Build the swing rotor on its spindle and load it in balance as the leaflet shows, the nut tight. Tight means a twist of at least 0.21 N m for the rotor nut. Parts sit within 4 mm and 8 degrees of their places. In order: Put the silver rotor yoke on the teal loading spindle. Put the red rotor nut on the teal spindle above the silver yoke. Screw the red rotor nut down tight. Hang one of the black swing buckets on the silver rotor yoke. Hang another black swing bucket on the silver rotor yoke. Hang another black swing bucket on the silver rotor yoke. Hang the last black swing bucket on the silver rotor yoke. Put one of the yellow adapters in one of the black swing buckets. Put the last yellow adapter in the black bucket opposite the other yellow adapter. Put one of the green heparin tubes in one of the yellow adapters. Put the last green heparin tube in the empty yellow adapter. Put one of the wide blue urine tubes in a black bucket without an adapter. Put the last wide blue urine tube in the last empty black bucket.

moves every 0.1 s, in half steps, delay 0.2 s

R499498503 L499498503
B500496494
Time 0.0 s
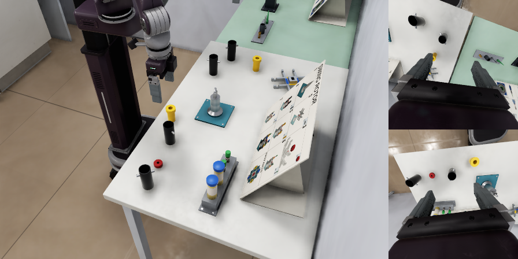C547 R470672455500600500531500595094e448563496 L540663587500600500531500595094e495557607

B498485480
R496500498 B496472463
L491496489 B494461449
B493455441
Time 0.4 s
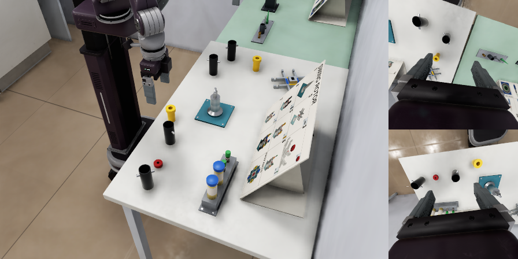C547 R461672449499600499537501593094e440563489 L539663576499600499537501593094e493557597

B493455441
B494460447
B496470460
B498484477
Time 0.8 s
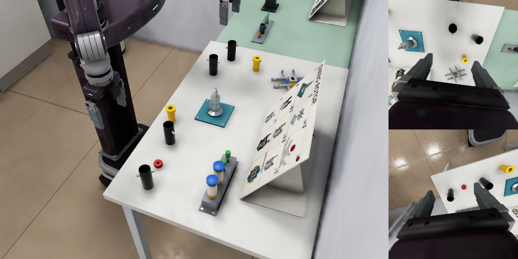C547 R426673425500600501552499585094e414563471 L524663537500600501552499585094e485557568

B502493493
B513492500
B527486501
B539480501
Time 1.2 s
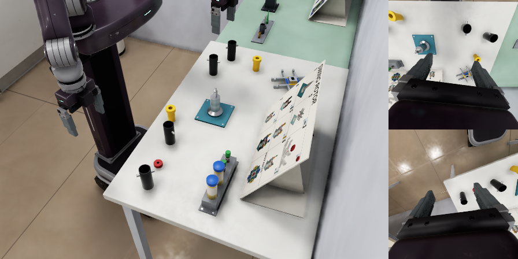C547 R420671421500600499555501583094e409563466 L523662529500600499555501583094e484557560

B544476500
B544475500
B538478501
B527485501
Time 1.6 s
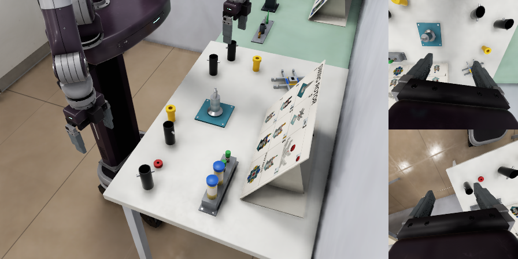C547 R430673401500600501556500583094e419563447 L533663509500600501556500583094e494557541

R494490516 B513493500
hold
hold
hold
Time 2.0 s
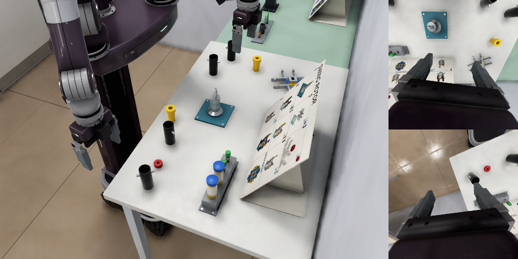C547 R433672395500600500555500583094e422563441 L536663503500600500555500583094e497556535

hold
hold
hold
hold
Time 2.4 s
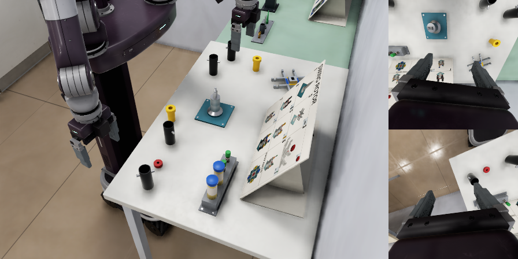C547 R433673395500600500555500583094e422563440 L536663503500600500555500583094e497557534

hold
L510508509500496500462
L529524516500492500500
L552546523500484500500
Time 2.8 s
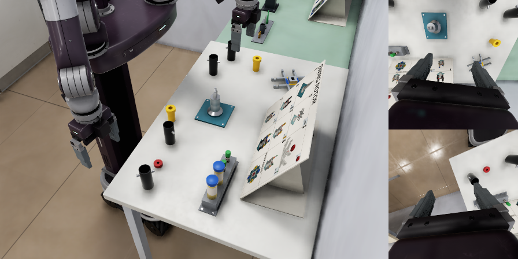C547 R433672395500600500555500583094e422563440 L537664504500600500554500584091e498557534

L571562532500478500500
L583572543499474499500
L587576547499472499500
L587574547500472497500
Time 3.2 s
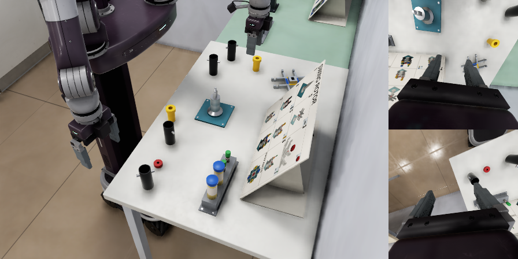C547 R433673395500600500555500583094e422563440 L551677510499600500541500591056e512567533

L586572545500472497500
L584574544500472497500
L586576543500472497500
L586578543500472497500
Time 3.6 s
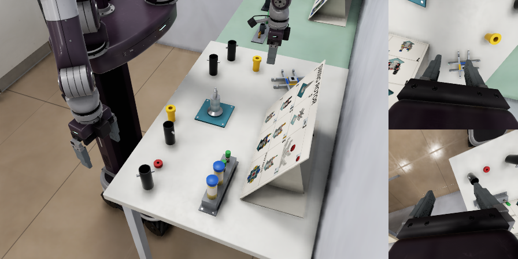C547 R433672395500600500555500583094e422563440 L570693520498600500521501598056e528584536

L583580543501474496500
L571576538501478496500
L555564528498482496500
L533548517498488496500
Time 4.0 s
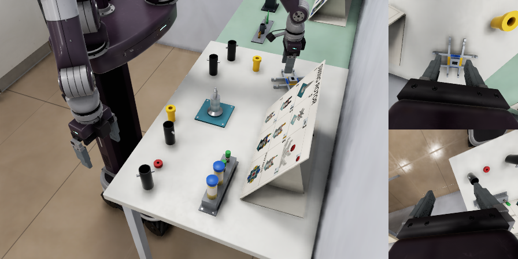C547 R433672395500600500555500583094e422563440 L588711528498600500502500600056e539606541

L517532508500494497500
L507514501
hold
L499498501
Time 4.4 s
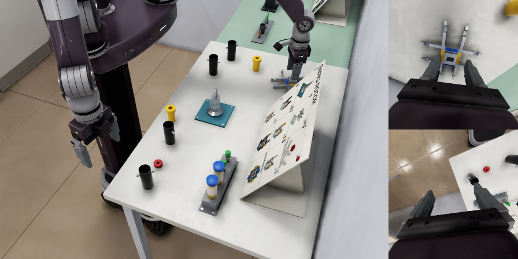C547 R433672395500600500555500583094e422563440 L593719530499600499496500600056e541617543

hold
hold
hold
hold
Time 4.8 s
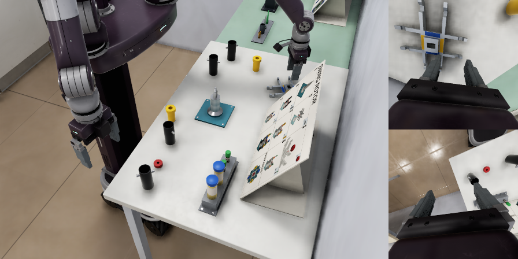C547 R433672395500600500555500583094e422563440 L593719530499600499496501600056e541617543

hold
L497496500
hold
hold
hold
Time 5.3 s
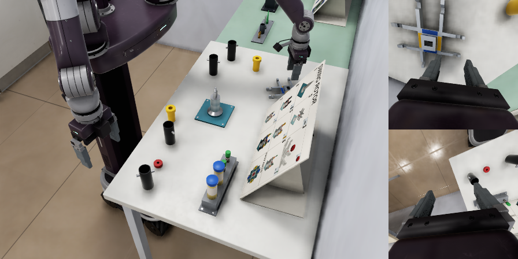C547 R433672395500600500555500583094e422563440 L593719530500600499496501600056e541616543

L491488483
L481478461
L471476436501498499500
L468484422
L476504443
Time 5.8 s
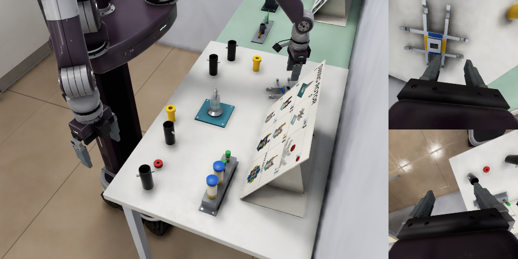C547 R433672395500600500555500583094e422563440 L589715522500600500495500600056e539612538

L489522476
R500498503 L496518496
L499506501
hold
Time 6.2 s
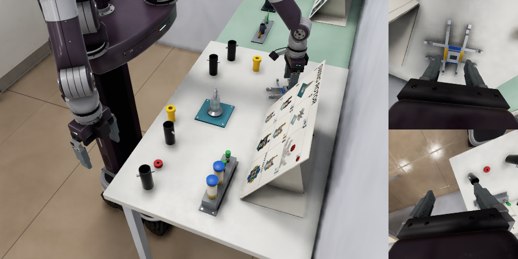C547 R433673395500600500555500583094e422563440 L586718514500600500495500600056e538614533

hold
hold
hold
hold
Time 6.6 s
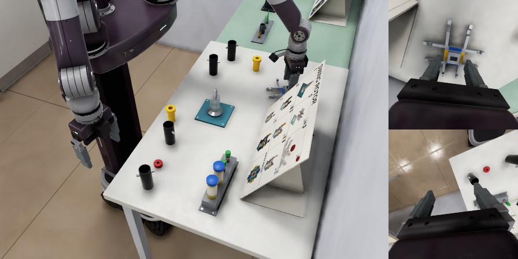C547 R433673395500600500555500583094e422563440 L586718514500600500495500600056e538614533

hold
L499506504
L499514504
L499520504
L497522503
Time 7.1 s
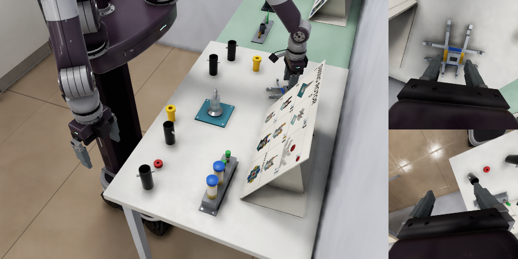C547 R433673395500600500555500583094e422563440 L586720514500600500495500600056e538616533

L497520503
L499514501
L499508501
L499506501
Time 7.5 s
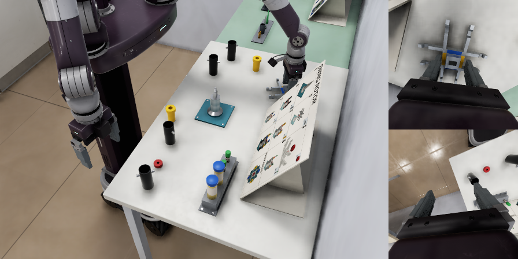C547 R433673395500600500555500583094e422563440 L586724515500600500495500600056e538620533

hold
hold
L499498501500500500460
L499498501500500500460
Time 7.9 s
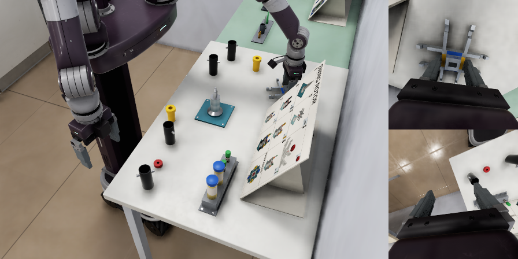C547 R433673395500600500555500583094e422563440 L586726515500600500495500600056e538621533

L499498501500500500461
hold
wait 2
L499478501
L500454500
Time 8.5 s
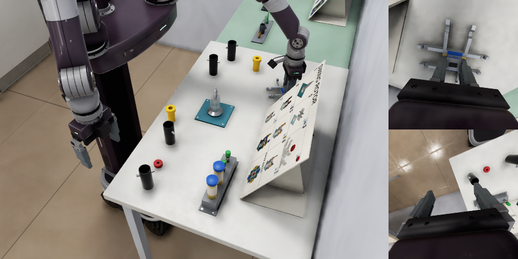C547 R433673395500600500555500583094e422563440 L586726515500600500495500600032e538621533

L501416501
L499386504
L493374505
L482380505499502501500
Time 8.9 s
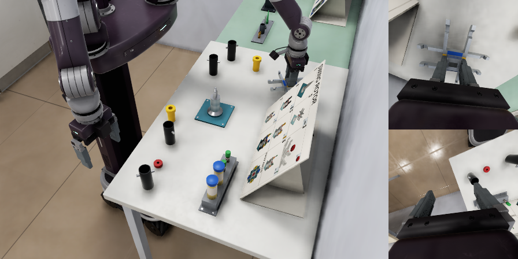C547 R433673395500600500555500583094e422563440 L587709515500600500495500600032e537607534

L444404506499508501500
L405428503500514500500
L380452499501518501500
L369470492502520504500
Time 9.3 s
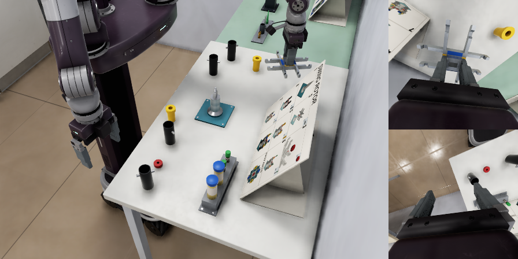C547 R433673395500600500555500583094e422563440 L575689515501600499501501600032e527584535

L369488484500520503500
L371498475500522503500
L378502459500522503500
L385504445500522503500
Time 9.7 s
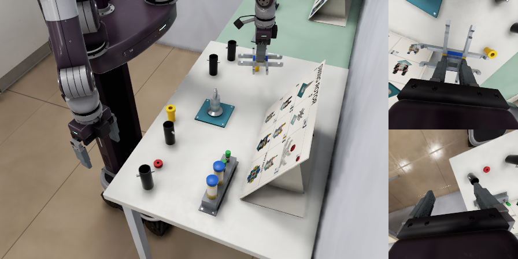C547 R433673395500600500555500583094e422563440 L547686512501600500517500599032e513571532

L391504433500522503500
L396506427499520501500
L409510431499518501500
L426512438499514501500
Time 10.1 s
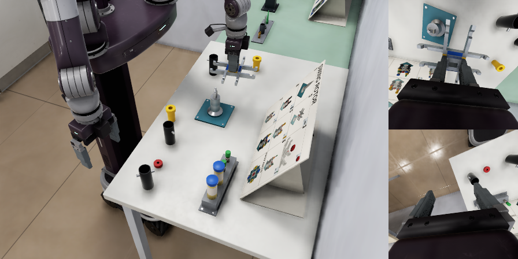C547 R433673395500600500555500583094e422563440 L524687497501600500532499595032e500569522

L454516458499510501500
L475520480
L491512495
L497502500
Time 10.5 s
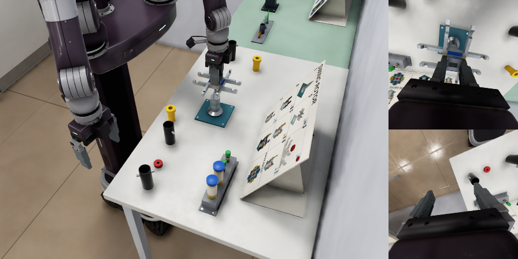C547 R433673395500600500555500583094e422563440 L512691487500600500539499592032e495572514

hold
hold
hold
hold
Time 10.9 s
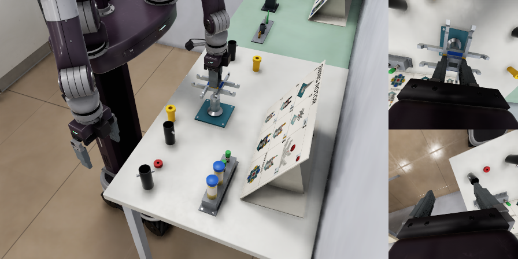C547 R433673395500600500555500583094e422563440 L512692487500600500539500592032e495572514

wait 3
L500496506
hold
hold
L500498503
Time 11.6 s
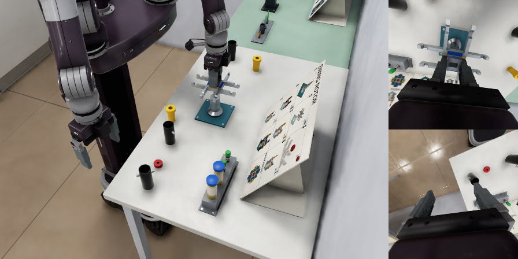C547 R433673395500600500555500583094e422563440 L512692487500600500539500592032e495572514

hold
L500498503
L499502504
L499506507497502500500
L500506506
L499508504500502500500
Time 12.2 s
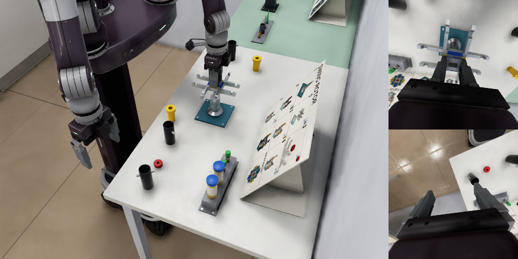C547 R433673395500600500555500583094e422563440 L512693487500600500540500592032e496573514

L497508503
L499508501
L500508503
L500508503
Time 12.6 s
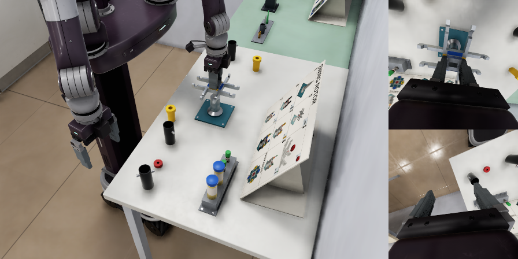C547 R433673395500600500555500583094e422563440 L512695488500600500541500591032e496575512

L500508503
L500508503
L499508501
L497508503
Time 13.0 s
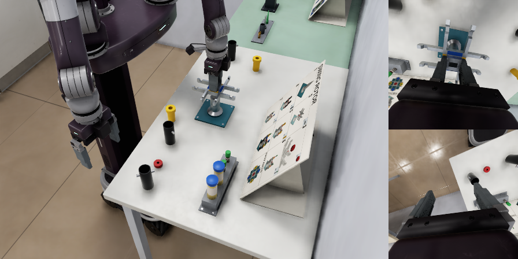C547 R433673395500600500555500583094e422563440 L513698488500600500541500591032e497577511

L500508503
L500508503
L500508503
L500508503
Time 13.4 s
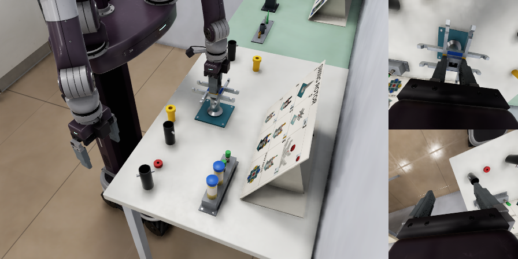C547 R433673395500600500555500583094e422563440 L512700488500600500541500591032e498579510

L500508503
L499508501
L499508501
L500508503
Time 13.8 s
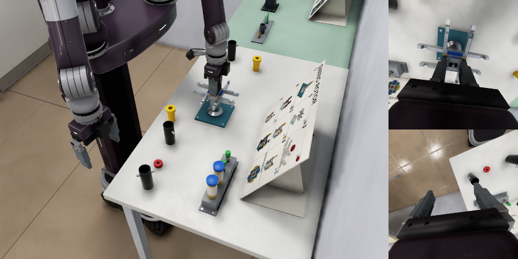C547 R433673395500600500555500583094e422563440 L512703488500600500541500591032e498581509

L500508503
hold
L500504503
hold
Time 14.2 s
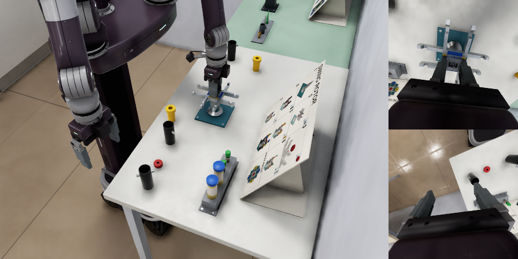C547 R433673395500600500555500583094e422563440 L512704488500600500541500591032e499582509

hold
L500498503
hold
hold
hold
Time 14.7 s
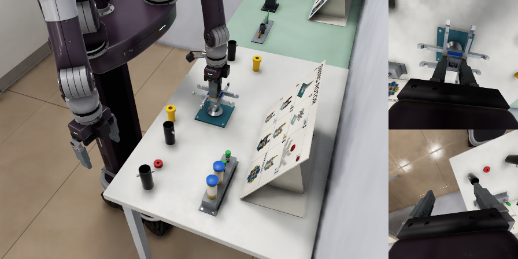C547 R433673395500600500555500583094e422563440 L512704488500600500541500591032e499582509

hold
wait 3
R506490508500494500460 L500500503500500500514
R512486516500484500460 L500504503500500500512
R524500530500468500472 L500502503
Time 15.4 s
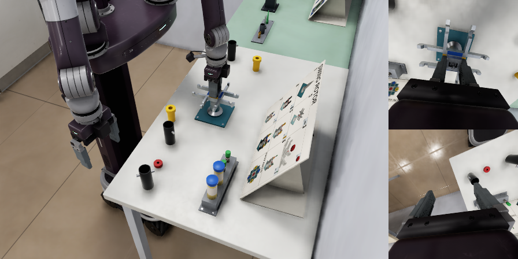C547 R433672395500600500555500584093e423563440 L512704488500600500541500591032e499582509

R536520541500454500500 L500496503
R540534545500448500500 L500484500
R539540546499444499500 L500466503
R538544548499444499500 L498432514
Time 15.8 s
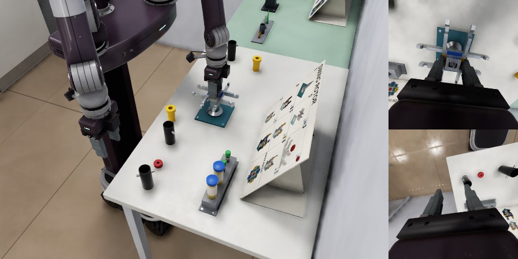C547 R440675401499600500530500595052e427563443 L513704488500600500541500591044e499581509

R539546546501444499500 L499404528
R539550549501444499500 L506406559
R539554549499446499500 L514422589
R542558546499446499500 L520452612
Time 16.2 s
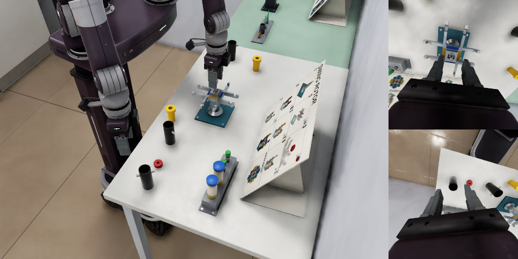C547 R448685411499600501487499599052e434568442 L513688492500600499541501591044e494566520

R542566543500448497500 L523480623
R536576541500452497500 L522502625
R531584534499456499500 L520516626
R522586526499466499500 L517522624
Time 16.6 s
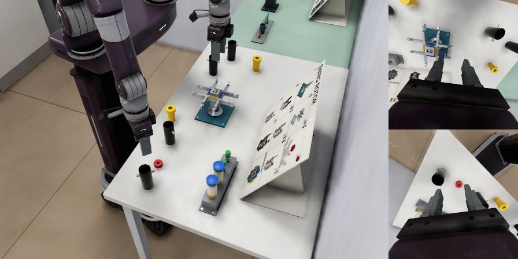C547 R457699421500600500449500586052e445579440 L517679516500600498541502591044e495559537

R515582519500478497500 L514524621
R508560512500490497500 L515522608
R503538506499496499500 L513520593
R500516503 L510514566
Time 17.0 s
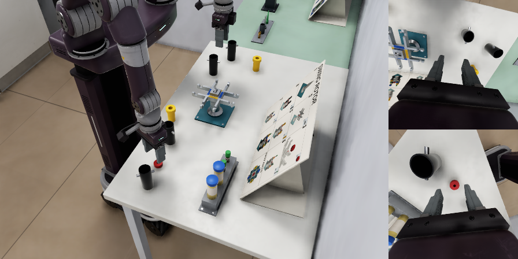C547 R462718426500600501431499573052e453593436 L521684542499600498541502591044e503561550

L505508542
R497500500 L501504523
hold
hold
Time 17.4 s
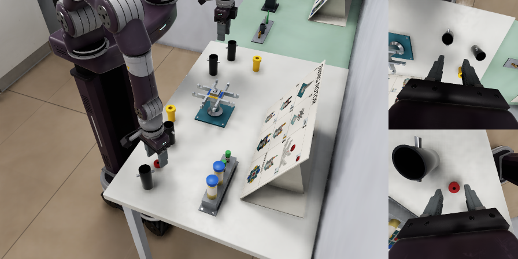C547 R462721426500600500431500572052e453595436 L524687554499600499541501591044e506562557

hold
R499498501
hold
hold
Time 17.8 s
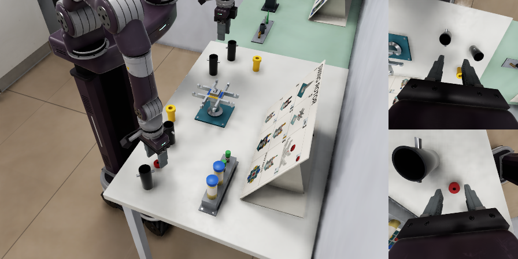C547 R462721426500600500431500572052e453595436 L524687554500600500541500591044e506563556

L499498501
hold
R497498500 L497498500
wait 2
R499498501
hold
R499502504
R499510507
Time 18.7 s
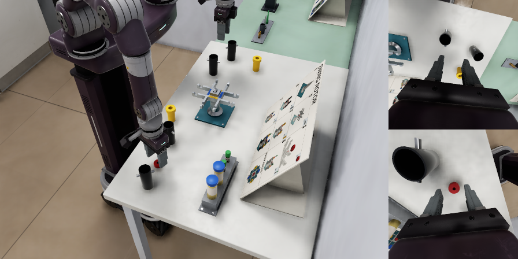C547 R462721426500600500431500572052e453595436 L523687554500600500541500591044e506562556

R500518506e500520506 Le501500499
R500524503e497526506 Le503500497
R499522501e499524501 Le503500497
R497518503e499520501 Le504500498
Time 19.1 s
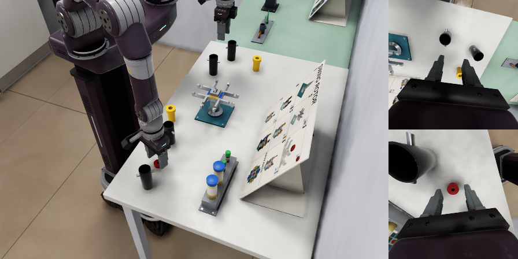C547 R462725427500600500431500572052e454599437 L523687554500600500541500591044e506562556

R499512501e497514503 Le504500498
R500506500e497510503
R499502501e497504503 Le499500499
hold
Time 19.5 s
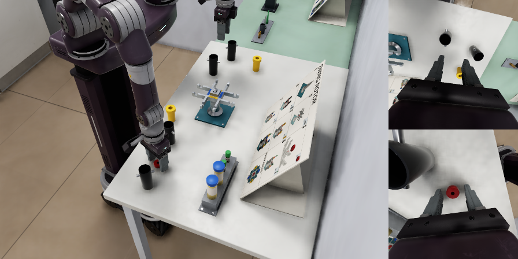C547 R462729427500600500431500572052e453603437 L523687554500600500541500591044e506562556

hold
R497500500500500500460
R499500499500500500460
R500498500500500500467
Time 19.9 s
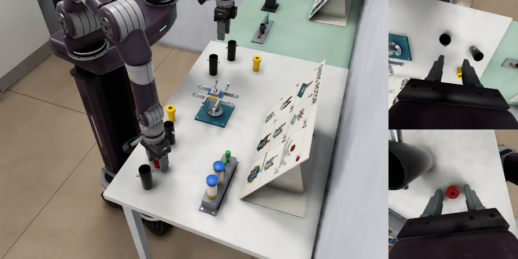C547 R462729427500600500431500572033e453603437 L523687554500600500541500591044e506562556

R499498501
hold
hold
R500482503
R504464504500496500500
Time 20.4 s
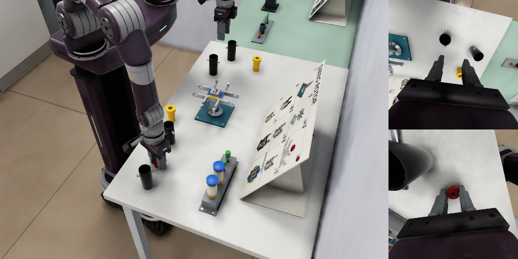C547 R462729427500600500431500572030e453603437 L523687554500600500541500591044e506562556

R520450513500482500500
R538444521500468500500
R552446526501458501500
R558454531501454501500
